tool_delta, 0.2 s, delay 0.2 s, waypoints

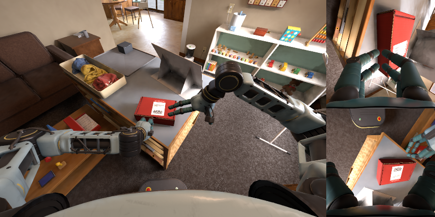R 113 399 257, -31 95 1, -95 -31 3, 112, tips 18 -94 113, 19 94 113, -19 91 115, -19 -94 113. L -78 501 270, 12 73 67, 12 -68 72, 4, tips 18 10 131, 19 -10 131, -19 -10 131, -19 11 131. Base. Head -3 53. Camera 1419, 0 80 60, 100 0 0

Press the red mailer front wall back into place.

R500499500500500500500t500500500i500500500m500503497r500499499 L503504493501500500501t500501500i500500501m500500501r500500500 B500501500 E505499
